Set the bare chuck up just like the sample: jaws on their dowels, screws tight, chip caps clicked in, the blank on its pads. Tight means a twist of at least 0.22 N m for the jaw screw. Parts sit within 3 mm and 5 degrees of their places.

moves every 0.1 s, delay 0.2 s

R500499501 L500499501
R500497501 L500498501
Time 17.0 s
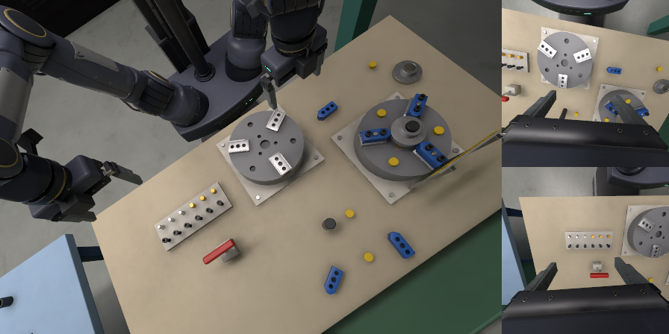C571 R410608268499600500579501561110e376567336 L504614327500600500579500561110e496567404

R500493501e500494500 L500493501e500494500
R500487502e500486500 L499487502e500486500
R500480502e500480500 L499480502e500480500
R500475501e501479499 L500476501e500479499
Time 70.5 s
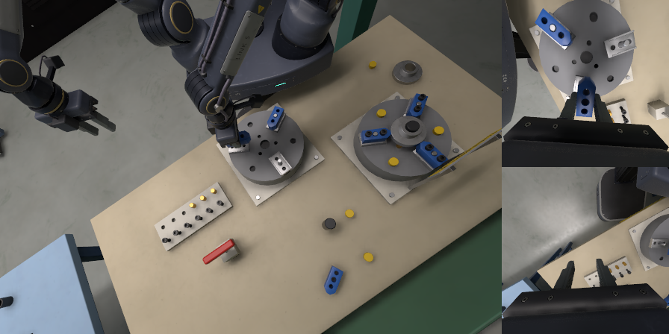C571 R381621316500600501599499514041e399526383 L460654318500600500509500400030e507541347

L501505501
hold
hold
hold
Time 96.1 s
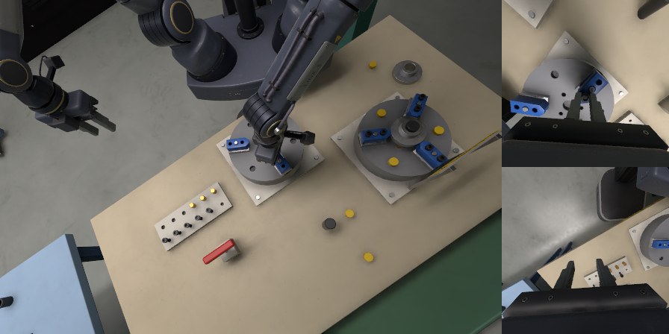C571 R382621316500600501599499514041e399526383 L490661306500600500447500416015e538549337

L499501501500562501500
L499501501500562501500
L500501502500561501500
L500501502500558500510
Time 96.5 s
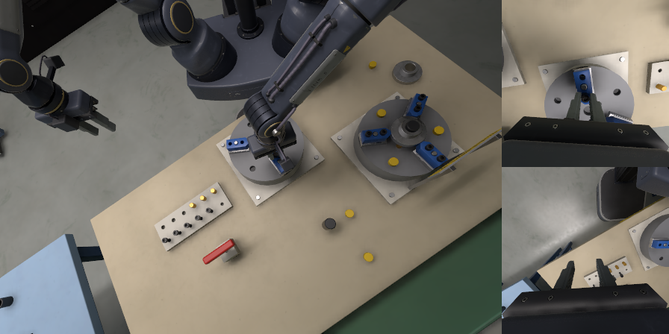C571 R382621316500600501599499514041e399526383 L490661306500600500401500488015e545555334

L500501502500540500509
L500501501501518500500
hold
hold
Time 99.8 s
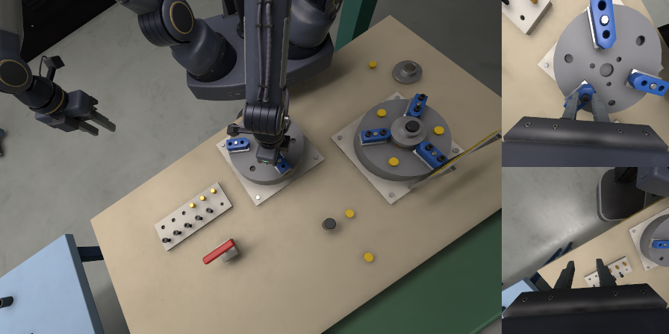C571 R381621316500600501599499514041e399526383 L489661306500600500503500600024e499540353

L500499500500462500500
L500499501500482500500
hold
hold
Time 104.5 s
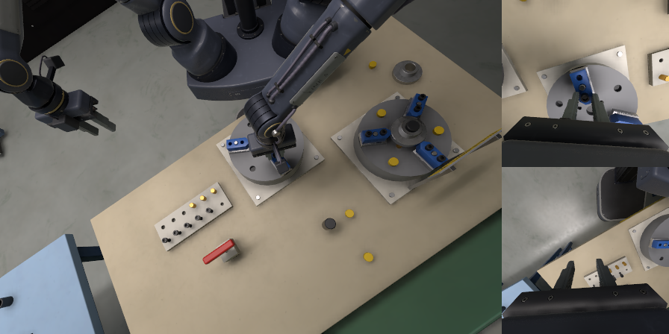C571 R381621316500600501599499514041e399526383 L489661306500600500405500469024e544553334

L501499501500438500500
L500499501500439500500
L500499501500437500500
L501499501500437500500
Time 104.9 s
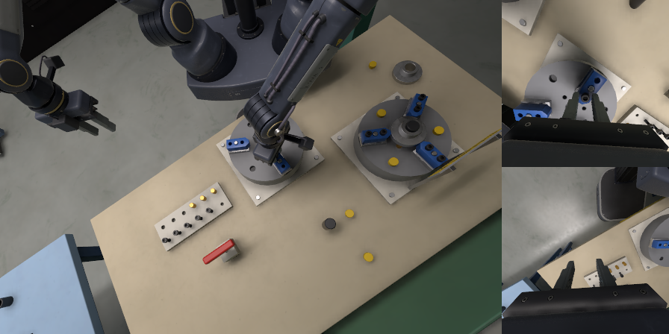C571 R382621316500600501599499514041e399526383 L489661306500600500475500403024e535547338

L501499501500439499500
L501499501500439499500
L501500501500438500500
L501500501500437500500
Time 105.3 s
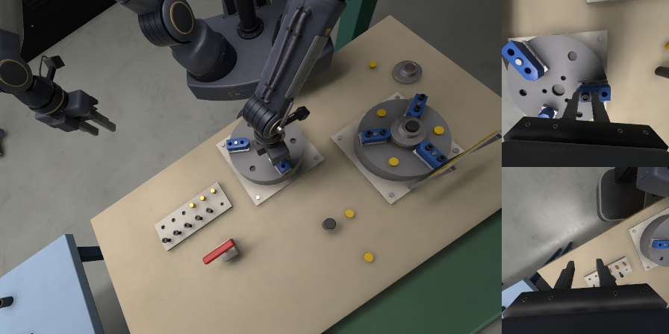C571 R381621316500600501599499514041e399526383 L489661306501600500560499420024e525543342

L501499502500438500500
L500499501500439500500
L500499501500439500500
L501499501500438500500
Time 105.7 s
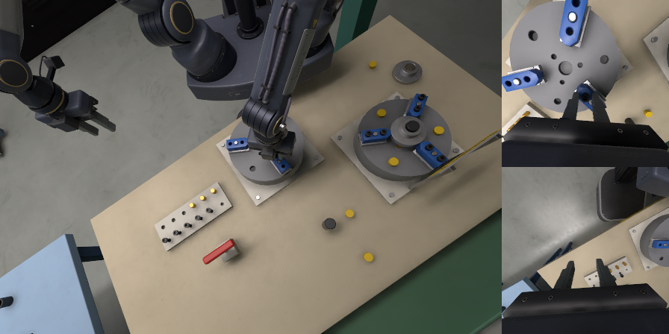C571 R381621316500600501599499514041e399526383 L489661306500600500600500497024e516541345

L501499501499438500500
L501500502500438500500e479499508
L501500501500439500500
L501499501500438500500
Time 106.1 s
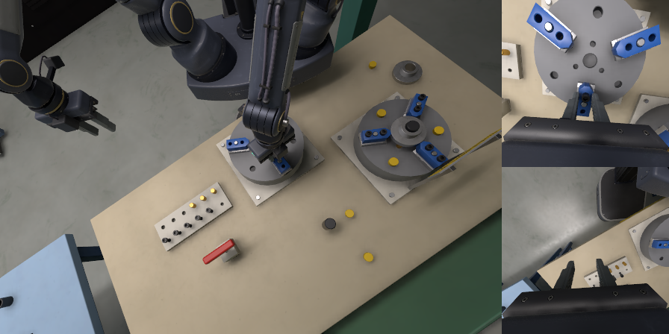C571 R381621316500600501599499514041e399526383 L489661306500600500565500576024e507540349

L500499501500438500500
L500499501500438500500
L501499501500441499476
L501500501500461499500
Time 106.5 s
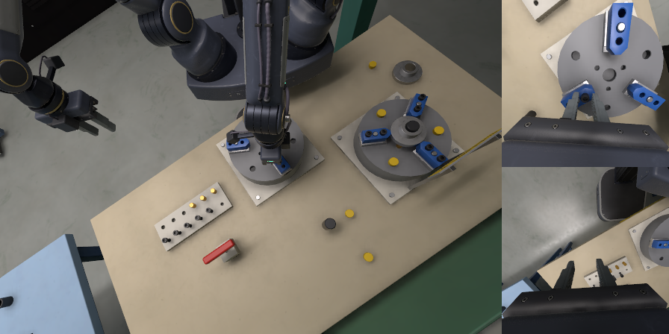C571 R381621316500600501599499514041e399526383 L489661306500600501482499598024e497541353

L501500501499483500500
hold
L501499502500499500500
hold
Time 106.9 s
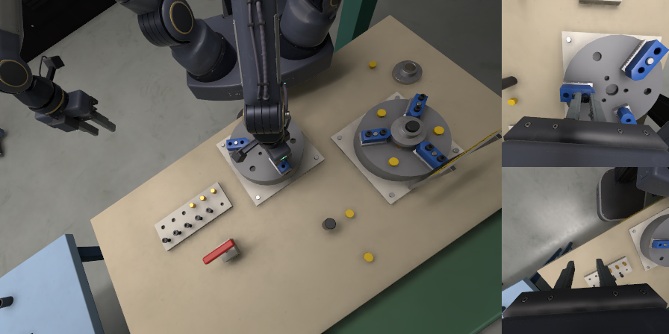C571 R381621316500600501599499514041e399526383 L489661306500600500448500585015e492542355

hold
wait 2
L501499502500525500500
L501499502500550500500
L501499502500562500500
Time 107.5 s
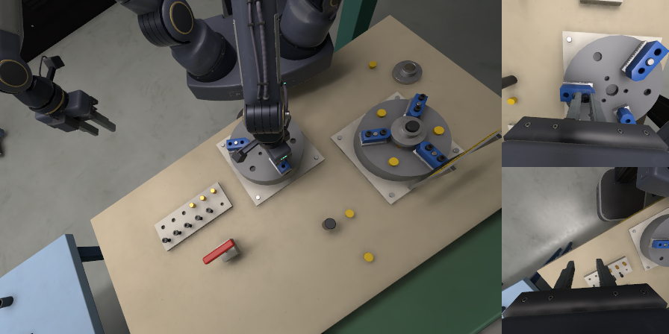C571 R381621316501600501599499514041e399526383 L489661306500600500458500591015e493541355

L501499501501563500500
L501499501501562500500
L501499501501562501500
L501499500500561501500
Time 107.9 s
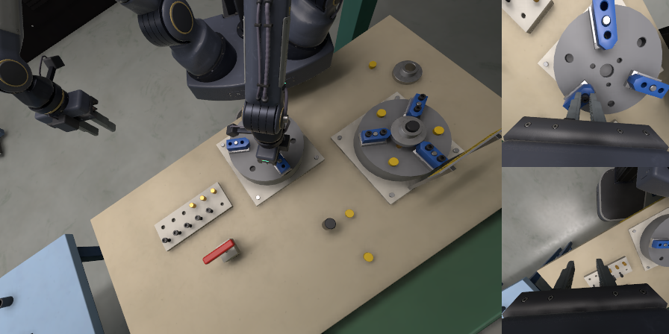C571 R381621316501600501599499514041e399526383 L489661306501600500535499594015e501540352

L501499500500562501500
L501500500500562500500
L501500500500562500500
L500500500500561501500
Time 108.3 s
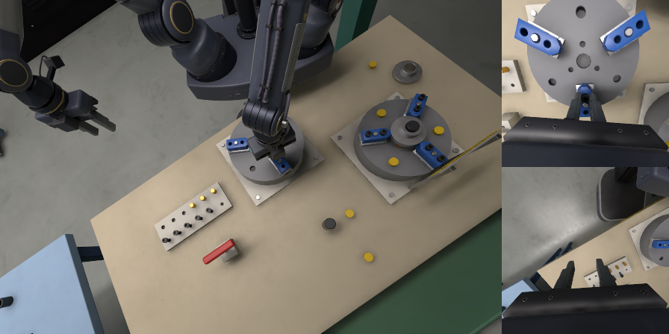C571 R381621316501600501599499514041e399526383 L489661307501600501598499521015e514540346

L500500500500562501500
L500499500499561501500
L499499500499562501500
L499499500500562501500
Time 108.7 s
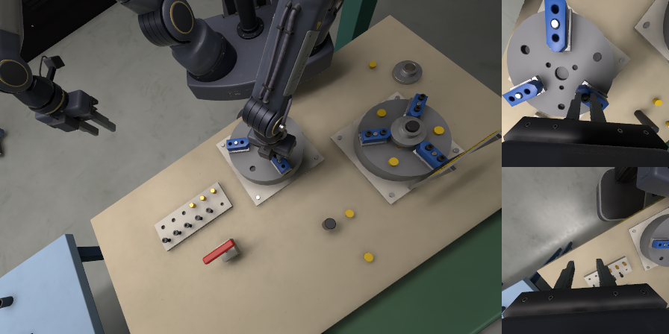C571 R382621316501600501599499514041e399526383 L490661307501600500584500446015e521542343

L499499500500563501500
L499499500500562501500
L499499501500561501500
L499499501500563501500
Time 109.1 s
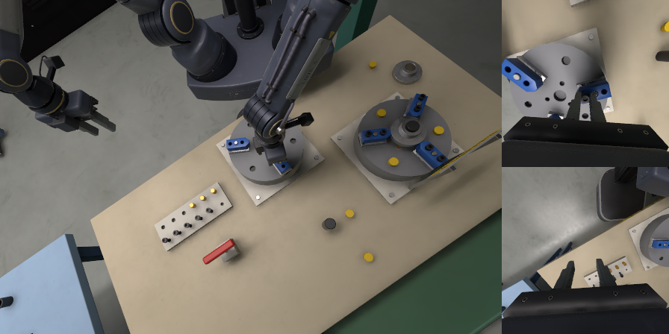C571 R382621316500600501599499514041e399526383 L490661306500600500500500400015e533546339

L499499501500561501500
L499499501500562501500
L499499502500562501500
L499499502500562501500
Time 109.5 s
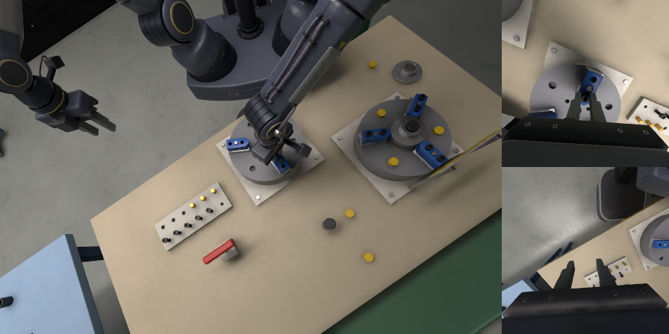C571 R382621316500600501599499514041e399526383 L490661306500600500422500438015e541551335

L499499502500561501500
L499499502500561501500
L500499502500558500510
L500499502500540500509
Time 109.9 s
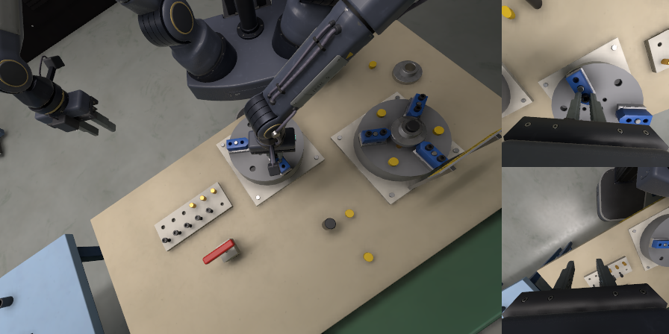C571 R382621316500600501599499514041e399526383 L489661306500600500402500521015e547557333

L500499502500517501500
hold
L501500501500501500500
hold
